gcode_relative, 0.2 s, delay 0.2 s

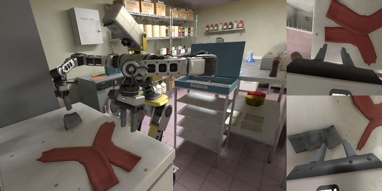R 497 -122 945, 5 42 -91, 8 90 42, 53. L 442 349 983, 18 1 -98, 2 -100 -1, 45. Base. Camera 717 721 1266, -66 -67 -34, -70 71 -6

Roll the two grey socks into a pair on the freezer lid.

T1 G91 G1 X0.8 Y9.9 Z-2.3 A-6.8 B0.5 C1.6 S52.8
